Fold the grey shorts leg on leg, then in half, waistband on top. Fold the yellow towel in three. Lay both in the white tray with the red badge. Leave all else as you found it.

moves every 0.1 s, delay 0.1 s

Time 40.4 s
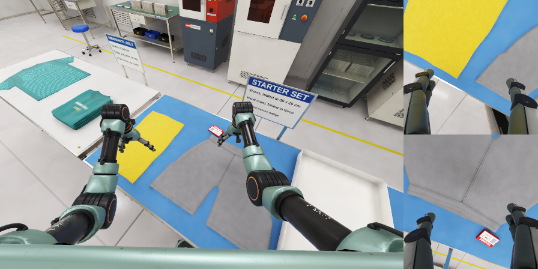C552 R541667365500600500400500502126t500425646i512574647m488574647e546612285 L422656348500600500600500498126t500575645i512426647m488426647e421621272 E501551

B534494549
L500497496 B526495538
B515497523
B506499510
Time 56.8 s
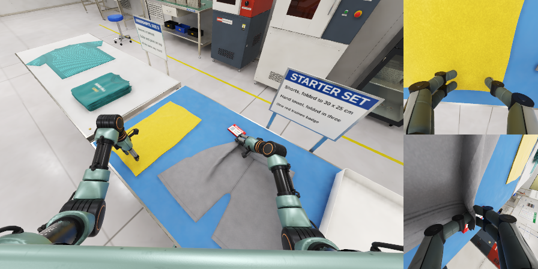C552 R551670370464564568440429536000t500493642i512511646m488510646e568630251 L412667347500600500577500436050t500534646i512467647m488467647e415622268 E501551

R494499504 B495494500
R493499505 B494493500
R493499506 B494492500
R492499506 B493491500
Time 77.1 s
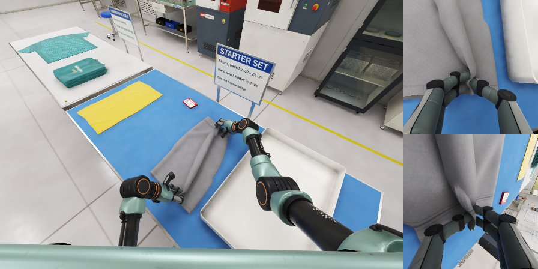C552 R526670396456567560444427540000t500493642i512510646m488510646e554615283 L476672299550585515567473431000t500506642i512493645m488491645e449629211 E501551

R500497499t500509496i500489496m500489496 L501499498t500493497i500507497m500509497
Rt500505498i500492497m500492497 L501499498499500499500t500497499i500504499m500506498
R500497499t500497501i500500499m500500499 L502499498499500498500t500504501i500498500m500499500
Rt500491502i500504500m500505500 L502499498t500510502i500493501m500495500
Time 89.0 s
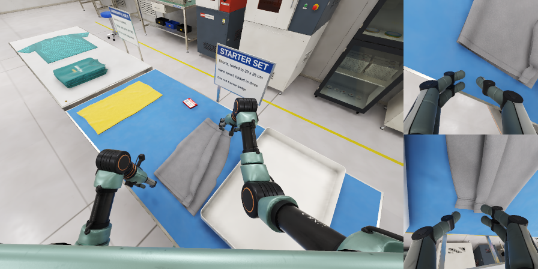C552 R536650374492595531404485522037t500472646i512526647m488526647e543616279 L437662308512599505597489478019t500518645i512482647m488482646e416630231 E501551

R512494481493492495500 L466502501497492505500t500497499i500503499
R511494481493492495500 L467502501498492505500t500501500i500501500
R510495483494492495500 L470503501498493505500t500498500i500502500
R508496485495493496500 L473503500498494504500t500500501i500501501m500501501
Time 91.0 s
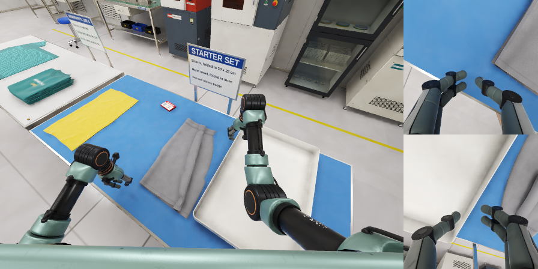C552 R544647360500599515400500503037t500472646i512526647m488526647e545618277 L412665310500600499600500497015t500516645i512485647m488485646e394619233 E501551

B502511425
B502511423
B502511423
B502511427
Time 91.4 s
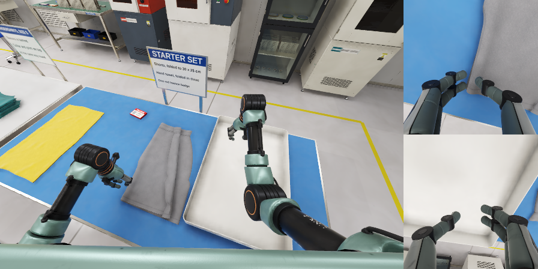C552 R544647360500599515400499503037t500472646i512526647m488526647e545618277 L412665310499600499600501497015t500516645i512485647m488485646e394619233 E501551

B501510433
B501508441
B501507450
B501506459
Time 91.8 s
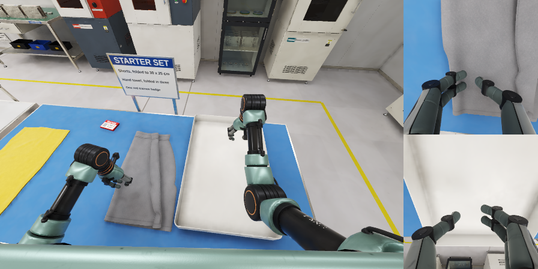C552 R544647360500599515400499503037t500472646i512526647m488526647e545618277 L412665310499600499600501497015t500516645i512485647m488485646e394619234 E501551

B500504470
B500502483
hold
hold
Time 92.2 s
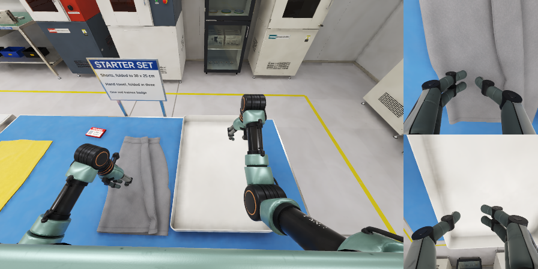C552 R544647360500599515400499503037t500472646i512526647m488526647e544618277 L412665309499600499600501497015t500516645i512485647m488485646e394619233 E501551

hold
hold
L504500502500496500500
L508500505500493500500
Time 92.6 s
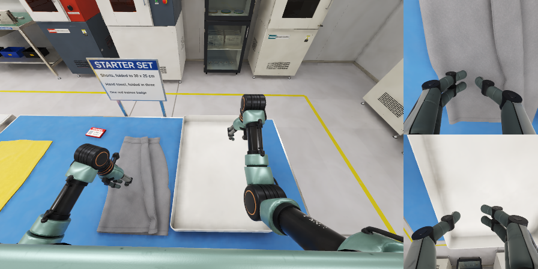C552 R544647360500599515400500503037t500472646i512526647m488526647e545618277 L413665310500600499600500500015t500516645i512485647m488485646e395620234 E501551

L511501508500491500500
L512502509501489500500
L512503508501489500500
L511504507500489500500
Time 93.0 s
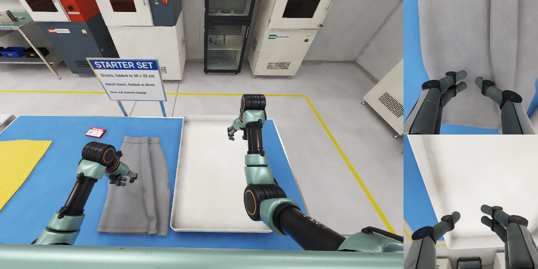C552 R544647360500599515400500503037t500472646i512526647m488526647e544618277 L417666314500600500599500515015t500516645i512485647m488485646e404625237 E501551

L509506505500491500500
L507506504501493500500
L505507502501495500500
L503507500500497500500
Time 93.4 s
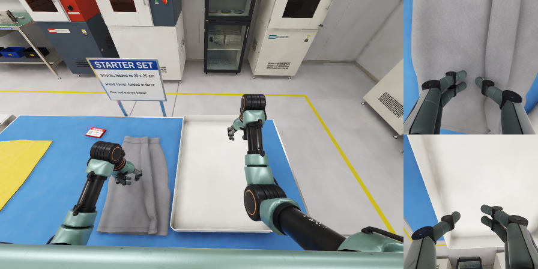C552 R544647360500599515400500503037t500472646i512526647m488526647e544618277 L420669316500600500597500525015t500516645i512485647m488485646e409627239 E501551

L502507499500498500500
L501506500
hold
L501500499
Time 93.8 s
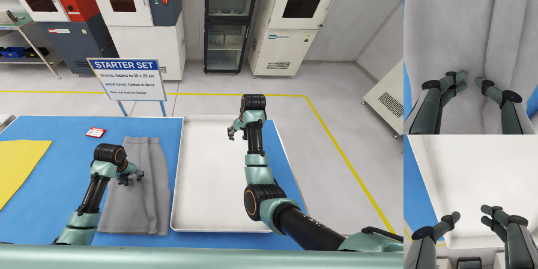C552 R544647360500599515400499503037t500472646i512526647m488526647e544618277 L421672316500600500596500527015t500516645i512485647m488485646e411628238 E501551

hold
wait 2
L500500499
L500501499
L500502499
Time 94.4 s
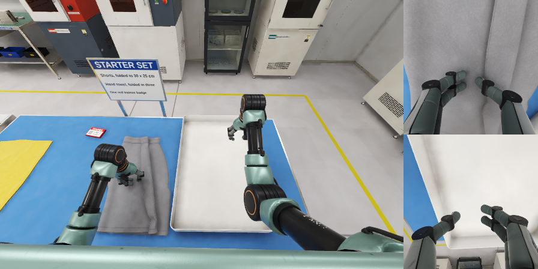C552 R544647360500599515400500503037t500472646i512526647m488526647e544618277 L421673316500600500596500527015t500516645i512485647m488485646e411628238 E501551

L501502499
L501502499
L501501499
L500502499
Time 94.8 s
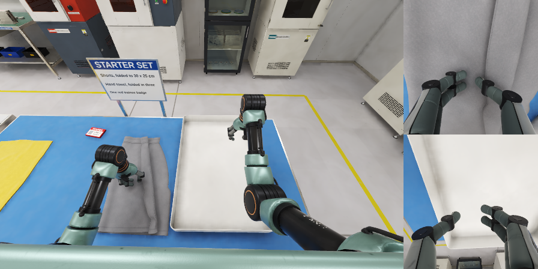C552 R544647360500599515400500503037t500472646i512526647m488526647e544618277 L421674316500600500596500527015t500516645i512485647m488485646e412628238 E501551

L500502500500500501500
L500502500
L501502499
L501502499
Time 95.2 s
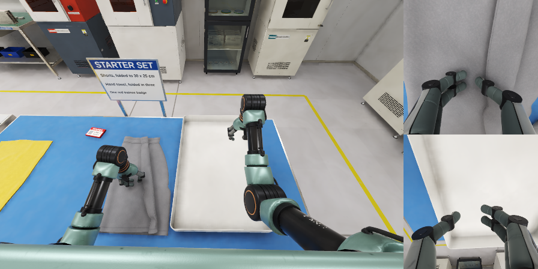C552 R544647360500599515400499503037t500472646i512526647m488526647e544618277 L421675316499600500596501527014t500516645i512485647m488485646e413629238 E501551

L500499499
hold
Lt500500501m500500501
hold
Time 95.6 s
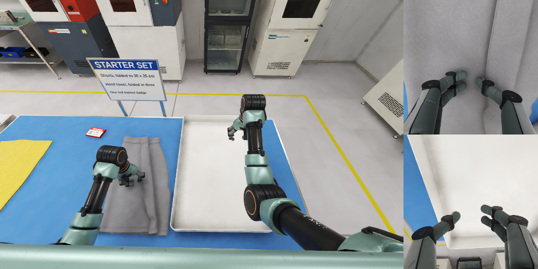C552 R544647360500599515400499503037t500472646i512526647m488526647e544618277 L421675316499600500596500527014t500516646i512485647m488485647e413629238 E501551

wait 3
Lm500499500
L501500499t500502500i500498500m500497500
L502501500t500503500m500496500
L502501500i500497500m500496500
L503500500t500506500i500495500m500494500
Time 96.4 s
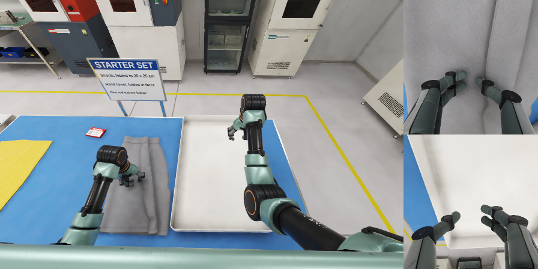C552 R544647360500599515400500503037t500472646i512526647m488526647e544618278 L421675316499600500596501527016t500516645i512484646m488484646e414629238 E501551

L503500500t500507500i500495500m500494500
L503501500t500510500i500492500m500492500
L504501500t500510501i500492501m500492501
L504500500t500511501i500491501m500491501
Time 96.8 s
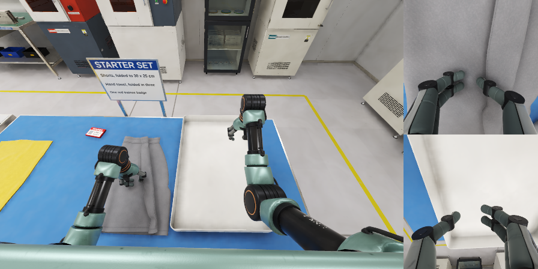C552 R544647360500599515400500503037t500472646i512526647m488526647e544618277 L422675317499600500596501527026t500522645i512480646m488479646e415630238 E501551

Lt500511501i500490501m500490501
L502501499i500491500m500491500
L503501500t500510500i500490500m500490500
L504501500t500510501
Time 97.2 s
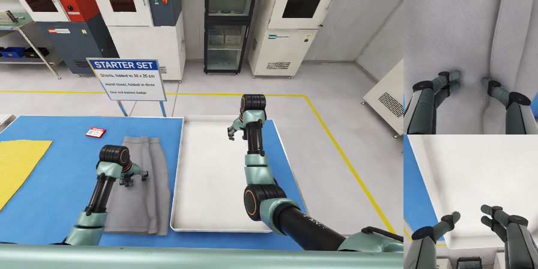C552 R544647360500599515400500503037t500472646i512526647m488526647e544618278 L423675317499600500596501527039t500528645i512472646m488472646e416630239 E501551

L504501500t500512501i500491501m500491501
L504501499t500511501
L504500499t500513501i500491501m500491501
L504501500
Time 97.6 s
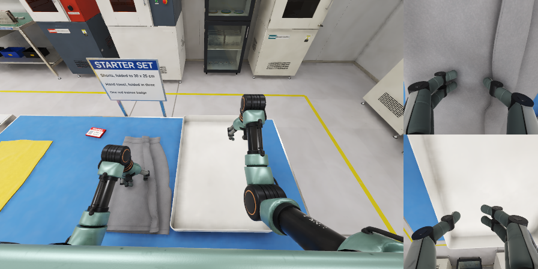C552 R544647361500599515400499503037t500472646i512526647m488526647e544618278 L424675317499600500596501527048t500532645i512467646m488467646e418630239 E501551

L503501500t500514501i500491501m500491501
L503501500
L504501500t500515500i500491500m500491500
L504501500i500492500m500492500
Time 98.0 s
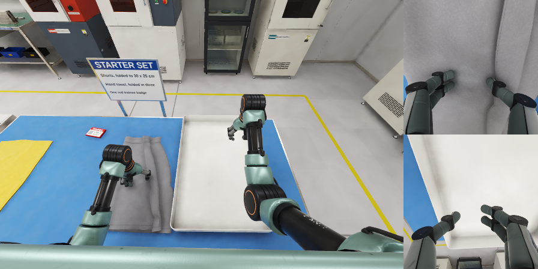C552 R544647361500599515400499503037t500472646i512526647m488526647e544618278 L425675318499600500596501527058t500537645i512462646m488463646e419631240 E501551

L504501500t500515500i500491500m500490500
L504501500t500513500
L504500500t500514499i500491500m500491500
L504501500t500513499
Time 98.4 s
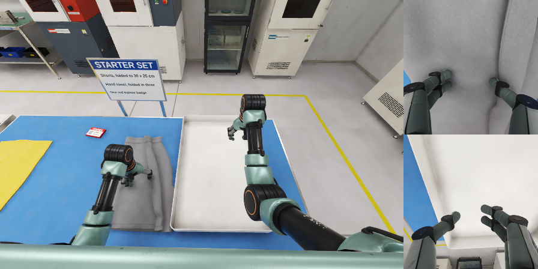C552 R544647361500599515400500503037t500472646i512526647m488526647e544618278 L426675318499600500596501527069t500543645i512458646m488457646e420631240 E501551

L504501500t500513499i500492500m500493500
L504500500t500508500i500496500m500496500
L504501500t500495501i500506501m500505501
Lt500484500i500513500m500513500
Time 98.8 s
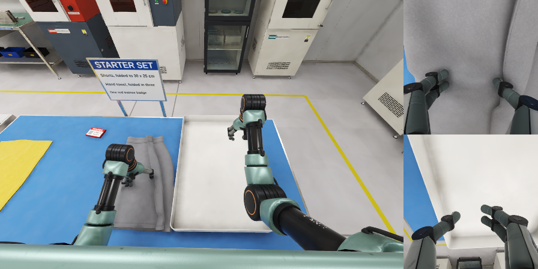C552 R544647361500599515400500503037t500472646i512526647m488526647e544618278 L427675318499600500596501527081t500550645i512452646m488452646e422631240 E501551

Lt500476498i500520499m500519499
L501501499t500479497i500518498m500518498
Li500514499m500514499
Lt500494499i500509499m500509499
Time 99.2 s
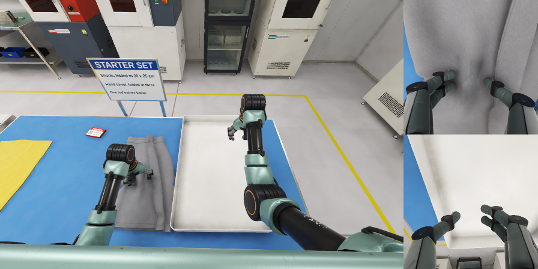C552 R544647360500599515400499503037t500472646i512526647m488526647e544618278 L427675318499600500596501527041t500527643i512469645m488469645e422631240 E501551

Lt500498501i500505500m500505500
Lt500500502i500503501
Lt500501502m500501501
Lt500501501i500501501
Lm500501501
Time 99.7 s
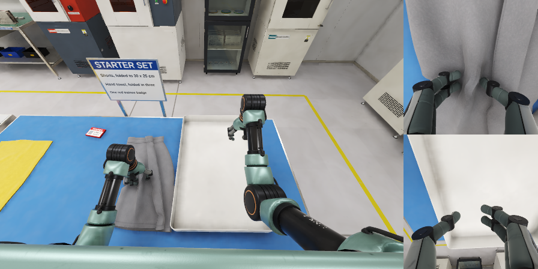C552 R544647361500599515400499503037t500472646i512526647m488526647e544618278 L427675318499600500596501527034t500525645i512475646m488475646e422631240 E501551

Lt500501501
hold
hold
Lt500501500
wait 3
L500498499
L501496499
L501494499t500501500i500499500m500499500
L500491499t500503500i500497500m500497500
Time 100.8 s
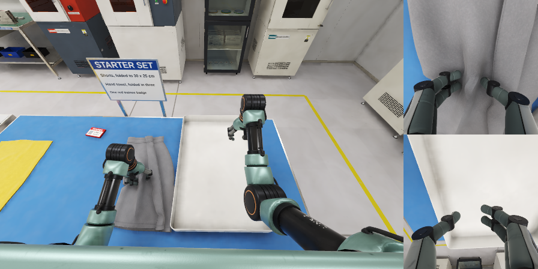C552 R544647360500599515400500503037t500472646i512526647m488526647e544618277 L428674318499600500596501527034t500526645i512475646m488475646e422631240 E501551

L499490498
L499490498i500497500m500497500
L499490498
L497490496t500502500i500498500
